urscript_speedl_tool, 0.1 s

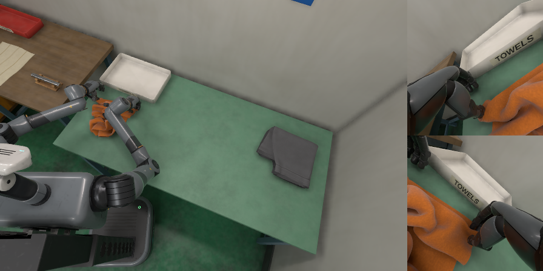R -336 1143 720, -2 100 0, 25 1 97, 13, tips 16 30 124, 25 59 125, 6 59 125, -13 57 121. L -545 1139 814, 2 99 14, -20 14 -97, 44, tips 17 -17 124, 26 -77 124, 6 -77 125, -15 -77 121. Base. Camera 1162, 7 90 44, 100 -8 0

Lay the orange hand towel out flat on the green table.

speedl(in_tool([0.005, -0.007, -0.002, 0.00, 0.00, 0.00]), a=5) # right
rq_move(255) # right
set_thumb([0.000, 0.016, 0.001]) # right
set_index([-0.001, -0.025, 0.001]) # right
set_middle([0.000, 0.000, 0.000]) # right
set_ring([0.002, -0.019, 0.001]) # right
speedl(in_tool([0.000, 0.000, 0.000, 0.00, 0.00, 0.00]), a=5) # left
rq_move(135) # left
set_thumb([0.000, 0.000, 0.000]) # left
set_index([0.000, 0.000, 0.000]) # left
set_middle([0.000, 0.000, 0.000]) # left
set_ring([0.000, 0.000, 0.000]) # left
set_base([0.000, 0.000, 0.00])
